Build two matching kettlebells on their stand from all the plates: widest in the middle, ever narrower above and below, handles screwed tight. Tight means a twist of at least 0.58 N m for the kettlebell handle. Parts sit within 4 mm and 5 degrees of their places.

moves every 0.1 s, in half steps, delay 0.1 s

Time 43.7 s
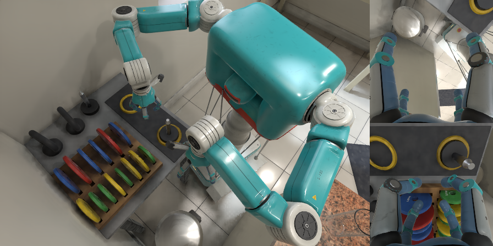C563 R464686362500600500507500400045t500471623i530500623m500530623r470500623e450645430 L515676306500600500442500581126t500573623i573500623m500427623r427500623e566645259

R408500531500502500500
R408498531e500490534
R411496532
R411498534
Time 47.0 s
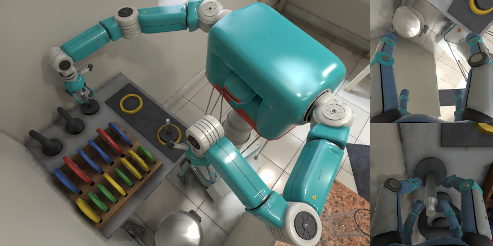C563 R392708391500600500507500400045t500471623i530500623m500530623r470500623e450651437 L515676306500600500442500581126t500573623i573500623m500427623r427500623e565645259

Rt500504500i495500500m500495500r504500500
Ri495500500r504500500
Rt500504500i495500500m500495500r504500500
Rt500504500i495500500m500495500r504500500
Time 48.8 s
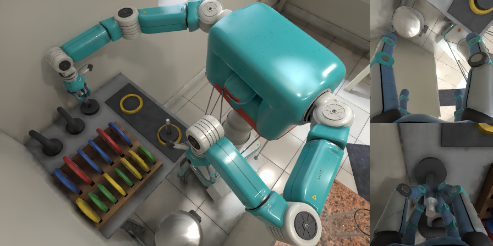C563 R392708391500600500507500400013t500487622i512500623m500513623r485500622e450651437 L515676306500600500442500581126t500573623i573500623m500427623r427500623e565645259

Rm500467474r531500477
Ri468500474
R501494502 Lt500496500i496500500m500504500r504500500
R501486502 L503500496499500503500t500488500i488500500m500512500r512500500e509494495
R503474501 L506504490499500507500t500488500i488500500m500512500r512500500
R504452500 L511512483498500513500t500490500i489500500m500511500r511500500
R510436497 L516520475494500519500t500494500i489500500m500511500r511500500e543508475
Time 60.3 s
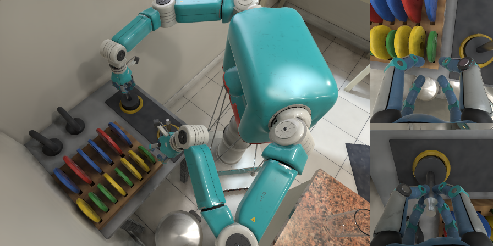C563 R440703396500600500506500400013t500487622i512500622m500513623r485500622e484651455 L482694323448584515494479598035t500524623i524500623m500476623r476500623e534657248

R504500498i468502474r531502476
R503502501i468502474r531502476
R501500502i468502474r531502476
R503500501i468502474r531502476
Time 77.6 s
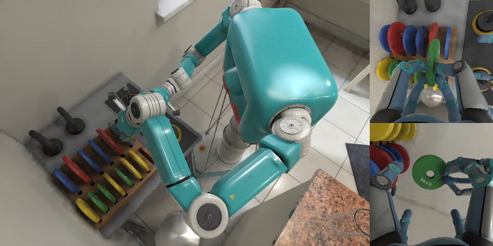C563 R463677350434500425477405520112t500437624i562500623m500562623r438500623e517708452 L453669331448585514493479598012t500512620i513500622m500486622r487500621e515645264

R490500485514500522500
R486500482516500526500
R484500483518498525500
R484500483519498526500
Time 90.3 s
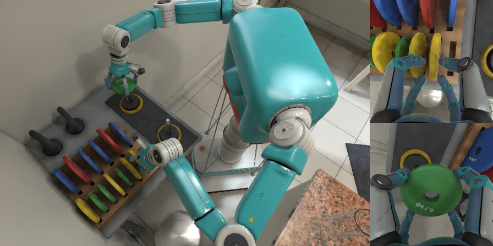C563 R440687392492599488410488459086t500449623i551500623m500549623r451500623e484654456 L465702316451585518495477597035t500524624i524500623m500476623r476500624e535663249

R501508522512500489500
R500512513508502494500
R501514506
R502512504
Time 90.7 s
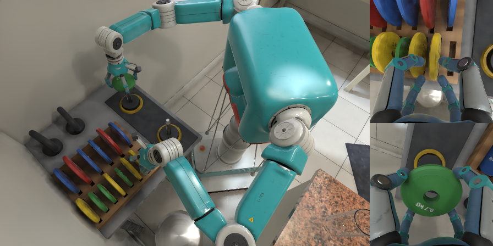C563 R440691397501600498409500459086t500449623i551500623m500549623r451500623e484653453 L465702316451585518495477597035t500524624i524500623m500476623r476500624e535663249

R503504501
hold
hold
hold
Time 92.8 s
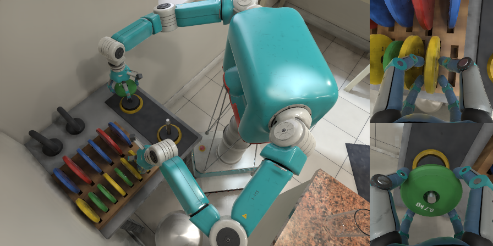C563 R439701398501600498409500459086t500449623i551500623m500549623r451500623e485657454 L461711319451585518495477597035t500524624i524500623m500476623r476500624e532668252

R503530501
R502534499
R502534499
R503526501
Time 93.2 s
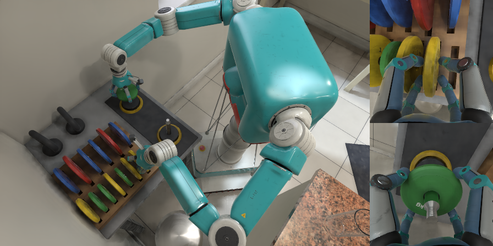C563 R439710398501600498409500459086t500449623i551500623m500549623r451500623e486661454 L461712319451585518495477597035t500524624i524500623m500476623r476500624e532669253

R503516501
R503506501
hold
hold
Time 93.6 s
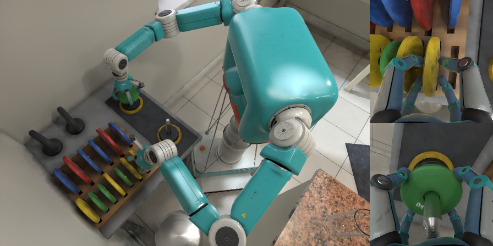C563 R439714398501600498409500459086t500449623i551500623m500549623r451500623e486664454 L461712319451585518495477597035t500524624i524500623m500476623r476500624e532669253

Rt500525497i462499492m500463491r537499490 Lt500497500i498500500m500502500r503500500
Rt500512499i482500499m500482498r518500498 Lt500494500i495500500m500506500r506500500
Rt500499500i501500500m500501500r499500500 Lt500494500
Rt500498500i502500500m500502500r498500500 Lt500494500i495500500m500506500r506500500
Rt500497500i503500500m500502500r498500500 Lt500494500i495500500m500506500r506500500
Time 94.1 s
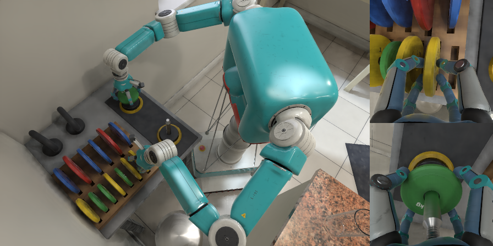C563 R439714398501600498409500459089t500448623i553500623m500550623r450500623e486664454 L461712319451585518495477597025t500519624i520500623m500480624r481500624e532669253

Rt500496500i504500500m500505500r495500500 Lt500499499i495500500m500501499r502500499
R503500501t500489500i512500500m500513500r487500500 Lt500492496i490500495m500512494r511500494
Rt500486500i517500500m500518500r482500500 Lt500483490i477500486m500525485r524500485
Ri513500500 Lt500475484i468500476m500534475r534500475
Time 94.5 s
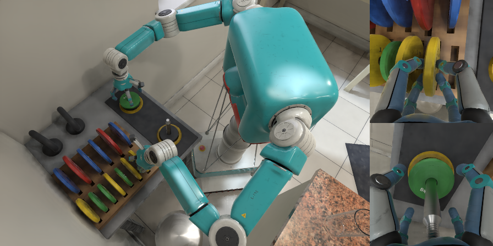C563 R439714398501600498409500459105t500440623i560500624m500559623r441500624e486664454 L461712319451585518495477597021t500516623i517500623m500482623r483500623e532669253

Rt500493500 Lt500476484i468500476m500534475r535500474
Rt500496500
Rt500498500 Li469500477r535500473
hold
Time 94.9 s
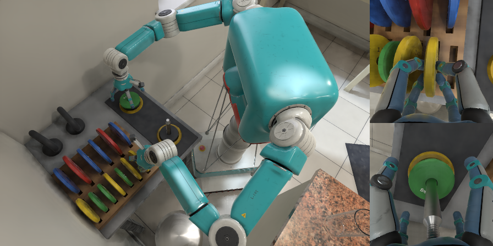C563 R439714398501600498409500459126t500429623i570500623m500570623r430500623e486664454 L461712320451585519495476597017t500515622i516500622m500484622r483500623e532669253

Rt500501500
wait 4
R502500499
R500502500
hold
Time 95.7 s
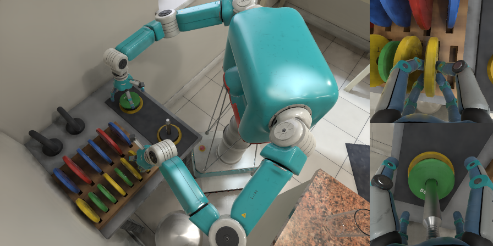C563 R439714398501600498409500459126t500430623i570500623m500570623r430500623e486664453 L461712320452585519495476597017t500515622i516500622m500484622r483500623e532669253

hold
hold
R502486499 L499488498t500478486m499532477
R502474499 L499480498m499532477
R502456499 L499472498m499533476
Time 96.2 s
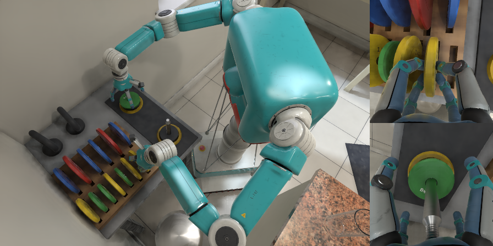C563 R439713398501600498409500459126t500430623i570500623m500570623r430500623e486664453 L461712320452586519495476597017t500515622i516500622m500484622r483500623e532669253

R503438501 L499462498m499533476
R502416499 L499458498m499533476
R504408498 L501454497m498532476
R508418489494500506500 L501454497m498532476
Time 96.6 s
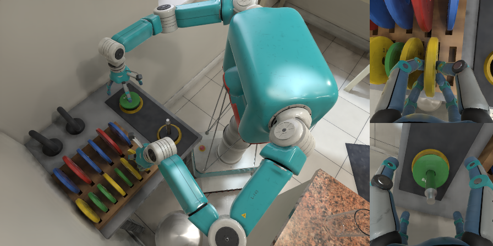C563 R439699397501600498409500459126t500430623i570500623m500570623r430500623e485658454 L461708319452586518495476597017t500515622i515500622m500484622r483500623e531667253

R514438479488500511500 L501454497m498532476
R515460474482500517500e500496525 L500448500i470500478m498532477
R518476470477500521500 L502438504m498532477e492470498
R520486469476500522500 L502432504m498532477
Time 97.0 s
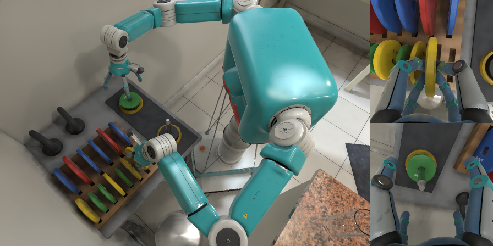C563 R441688392491599488409487460126t500430623i570500623m500570623r430500623e484653456 L461699319452586518495477597017t500515622i515500622m500484622r484500623e530663252

R520488465474500523500 L504430503m498532477
R520490465476500522500 L504434503m498532477
R519488463476500522500 L500432504m498532477
R520488465476500522500 L494434510m498532477
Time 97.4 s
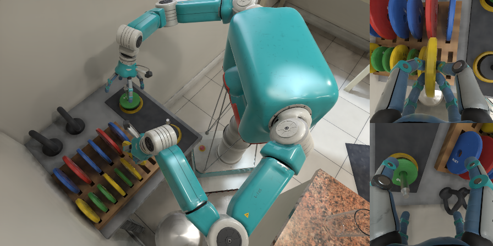C563 R444685384475592470413465464126t500430623i570500623m500570623r430500623e486658462 L461686319451585518495477597017t500515622i515500622m500484622r484500623e528656252

R520490465475502520500 L489434517t499478486m498532477
R518490466473502521500 L482438530t499478486m498532477
R520490465474500523500 L477442537t499478486m498532477
R520490465476500522500 L475448538t499478486m497532477
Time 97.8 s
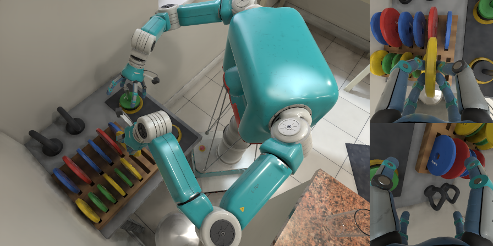C563 R448684376461579454420445474126t500430623i570500623m500570623r430500623e488665465 L457674324451585518495477597017t500515622i515500622m500484622r484500623e523650256

R520490465476500522500 L478454535t499478486m497532477r535500472
R519490463476500522500 L485464524t499478486m497532477
R519490463474500523500 L494474514t499478486m497532477
R519490463474500523500 L501484506t499478486m497532477
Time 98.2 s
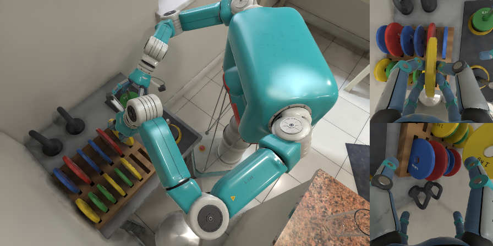C563 R451682368449562440431429486126t500430623i570500623m500570623r430500623e491673465 L452667331451585518495477597017t500515622i515500622m500484622r484500623e515646264

R520490462476500522500 Lt499478486m497532477
R519488463476502522500 L503490501501500502500t499478486m497532477
R520490462476502522500 Lt499478486m497532477
R520490462476500522500 Lt499478486m497532477
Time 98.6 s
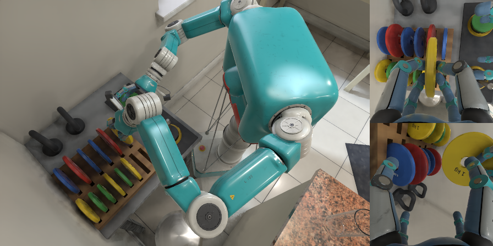C563 R454680359440540431443418501126t500430623i570500623m500570623r430500623e496683462 L452667331451585518495476597017t500515622i515500622m500484622r484500623e515645264

R519490463475500525500 Lt499478486m497532477
R518492466474500523500 Lt499478486m497532477
R518492466476500522500e537550471 Lt499478486m497532477
R515490469479502520500 Lt499478486m497532477
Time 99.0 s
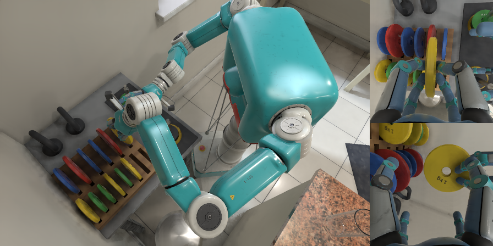C563 R458678351435516426458411517126t500430623i570500623m500570623r430500623e503695457 L452667331451585518495476597017t500515622i515500622m500484622r484500623e515645264

R514492475483502516500 L504490500t499478486m497532477r535500471
R512494484488500511500 Lt499478486m497532477
R509494491492500506500 Lt499478486m497532477
Lt499478486m497532477
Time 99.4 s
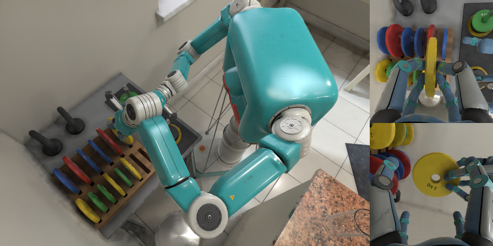C563 R460677346434501425467410528126t500430623i570500623m500570623r430500623e510703451 L452667331451585518495476597017t500515622i515500622m500484622r484500623e515646264

Lt499478486m497532477r536500471
Lt499478486m497532477
Lt499478486m497532477
Lt499478486m496532477
Lt499478486m496532477
R501496497499498503500 Lt499478486m496532477
R496496493497498504500 Lt499478486m496532477
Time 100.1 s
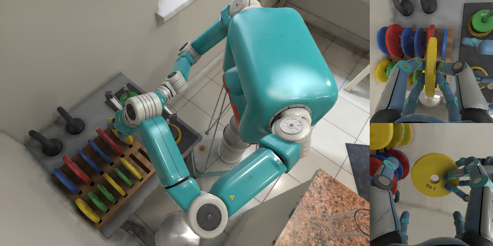C563 R460676346434500425467410528126t500430623i570500623m500570623r430500623e511703450 L452667331451585518495476597017t500515622i515500622m500484622r484500623e515646264

R488494486495496507500 Lt499478486m496532477
R481492478492492511500 Lt499478486m496532477
R479492473493494508500 Lt499478486m496532477
R479492473496496505500 Lt499478486m496532477
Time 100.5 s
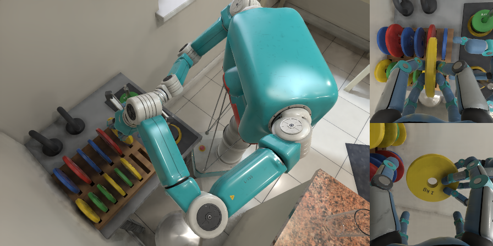C563 R456676342437493423471409531126t500430623i570500623m500570623r430500623e511703448 L452667331451585518495476597017t500515622i515500622m500484622r484500623e515646264

R481492474 Lt499478486m496532477
R482494475 Lt499478486m496532477
R483494477 Lt499478486m496532477
R487494480 Lt499478486m496532477
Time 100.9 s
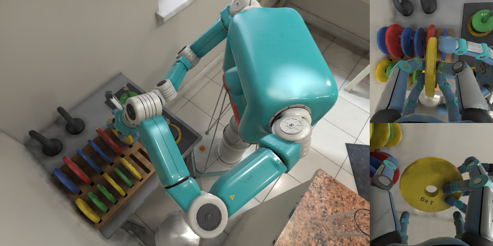C563 R452675336438492422472409532126t500430623i570500623m500570623r430500623e509701442 L452667331451585518495476597017t500515622i515500622m500484622r484500623e515646264

R493494488 Lt499478486m496532477r536500470
R498494496 Lt499478486m496532477
Lt499478486m496532477
Lt499478486m496532477
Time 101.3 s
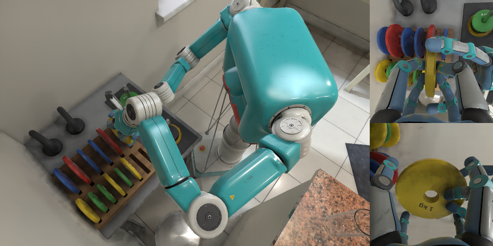C563 R450675333438492422472409532126t500430623i570500623m500570623r430500623e508699439 L452667331451585518495476597017t500515622i515500622m500484622r484500623e515646264

Lt499478486m496532477
Lt499478486m496532477
Lt499478486m496532477
Lt499478486m496532477
Lt499478487i471500479m496531478
Lt499478486m496531478
Lt499478486m496531478
Lt499478486m496531478
Lt499478486m496531478
Lt499478486m496531478r536500469
Rt500504500i496500500m500495500r504500500 Lt499478486m496531478
Rt500505500r505500500 Lt499478486m496531478
Ri496500500m500495500r505500500 Lt499478486m495531478r536500470
Rt500503500i496500500m500495500r504500500 Lt499478486m495531478
Rt500502500i496500500m500495500r504500500 Lt499478486m495531478
Rt500502500m500495500r504500500 Lt499478486m495531478r536500469
Rt500503500i497500500m500495500r504500500 Lt499478486m495531478
Rt500503500i497500500m500501500r504500500 Lt499478486m495531478
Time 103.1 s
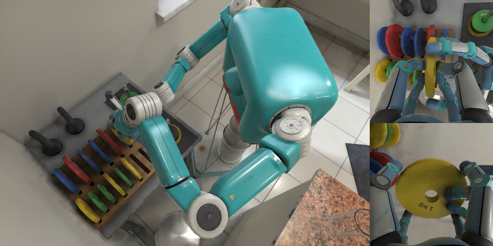C563 R450675333438492422472409532110t500437623i563500624m500561623r439500623e508699439 L452667331451585518495476597017t500514623i515500622m500484622r484500623e515646264

Rt500503500i497500499m500501500r499500500 Lt499478486m495531478
Rt500499500i500500499 Lt499478486m495531478r536500470
Rt500509501i486500501m500482501r517500501 Lt499478486m495531478
Rt500521501i469500500m500465499r534500499 Lt499478486m495531478
Rt500531498i456500495m500454493r546500493 Lt499478486m495531478r536500469
Lt499478486m495531478
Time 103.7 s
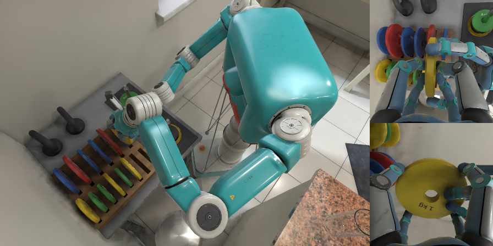C563 R450675333438492422472409532104t500441624i559500623m500558623r441500623e508699439 L452667331451585518495476597017t500514623i515500622m500484622r484500623e515646264

Rt500529498 Lt499478486m495531478
Lt499478486m495531478
Lt499478486m495531478
L503496501t499483490i477500486m496525485r530500479
Lt500494497i492500496m498509496r511500494
Lt500501500i501500500m500499500r499500500
Lt500502500i502500500m500498500r498500500
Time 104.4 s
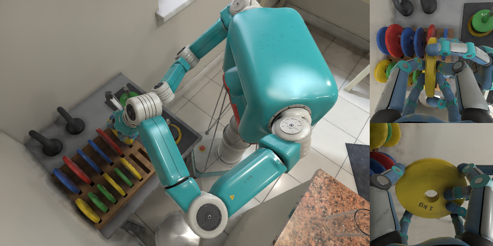C563 R450675334438492422472409532103t500441624i558500623m500558623r441500623e508699439 L452667331451585518495476597018t500515623i516500622m500484623r484500623e515646264

Lt500503500i503500500m500497500r497500500
Lt500502499i503500499r497500499
Lt500502499
hold
